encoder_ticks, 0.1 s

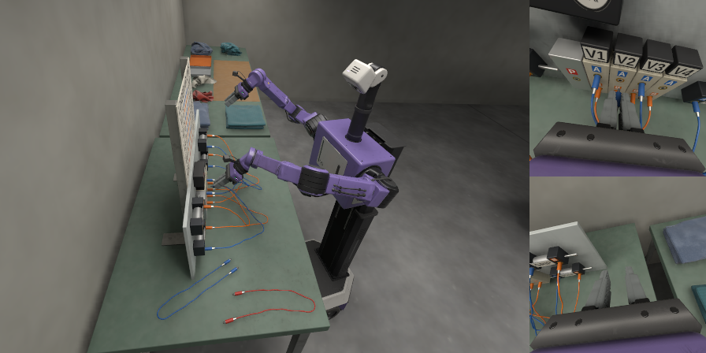R joints 151 113 69 110 42 101 -23, 442 -592 303, 72 -15 -67, -20 -98 0, 28. L joints 108 -3 66 81 -100 -68 -72, 602 -126 140, 73 -15 -67, -20 -98 0, 10. Torso joints 742. Base. Camera 771 780 954, -31 -71 -64, -94 33 8
3761,3329,2835,3300,2530,3197,1781,28,3280,2017,2798,2975,906,1276,1224,10,742,0,0,2048

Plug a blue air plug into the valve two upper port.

3761,3330,2835,3301,2530,3197,1781,28,3278,2015,2798,2967,906,1280,1218,0,742,0,0,2048
